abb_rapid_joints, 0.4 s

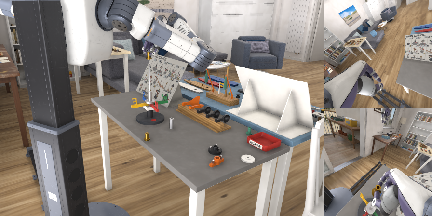R joints 48 42 -42 108 100 -85 -14, 426 -107 353, -38 11 -92, 25 97 2, 4, tips 18 33 106, 18 59 108, 6 46 63, -10 43 56, -22 41 51. L joints 49 101 -26 128 85 -76 57, 420 402 512, 5 -13 -99, -94 -35 0, 0, tips 15 -38 125, 16 -56 126, 6 -44 74, -10 -40 66, -22 -39 59. Torso joints 809. Base. Camera -752 -812 598, 82 44 -36, 47 -88 0
T_ROB_R: MoveAbsJ [48.2,42.3,-42.4,108.3,99.5,-85.2,-14.2], vmax, fine, tool0;
T_ROB_R: g_MoveTo 4.2;
T_ROB_R: Set_thumb [17.8,32.8,106.5];
T_ROB_R: Set_index [18.2,58.5,108.2];
T_ROB_R: Set_middle [6.5,45.5,62.6];
T_ROB_R: Set_ring [-10.4,43.1,55.7];
T_ROB_R: Set_little [-21.8,41.5,51.3];
T_ROB_L: MoveAbsJ [49.1,101.4,-25.9,128.1,85.2,-75.6,56.8], vmax, fine, tool0;
T_ROB_L: g_MoveTo 0.0;
T_ROB_L: Set_thumb [15.1,-38.3,124.6];
T_ROB_L: Set_index [16.0,-55.7,125.8];
T_ROB_L: Set_middle [6.3,-43.5,74.4];
T_ROB_L: Set_ring [-9.6,-40.4,66.2];
T_ROB_L: Set_little [-21.6,-39.4,59.0];
Set_torso [809.4];
Set_base [0.0,0.0,0.0];

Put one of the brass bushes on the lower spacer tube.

T_ROB_R: MoveAbsJ [47.0,40.9,-43.4,105.3,97.6,-83.9,-17.0], vmax, fine, tool0;
T_ROB_R: g_MoveTo 0.0;
T_ROB_R: Set_thumb [18.1,39.7,102.5];
T_ROB_R: Set_index [20.3,50.3,104.0];
T_ROB_R: Set_middle [6.5,45.1,62.9];
T_ROB_R: Set_ring [-10.2,42.6,55.6];
T_ROB_R: Set_little [-21.0,40.6,52.1];
T_ROB_L: MoveAbsJ [49.0,101.4,-26.1,127.9,85.2,-75.4,56.6], vmax, fine, tool0;
T_ROB_L: g_MoveTo 0.4;
T_ROB_L: Set_thumb [14.5,-38.6,124.4];
T_ROB_L: Set_index [15.8,-55.8,125.8];
T_ROB_L: Set_middle [6.3,-43.6,74.6];
T_ROB_L: Set_ring [-9.7,-40.8,65.5];
T_ROB_L: Set_little [-21.3,-39.3,59.3];
Set_base [0.0,-0.1,0.0];
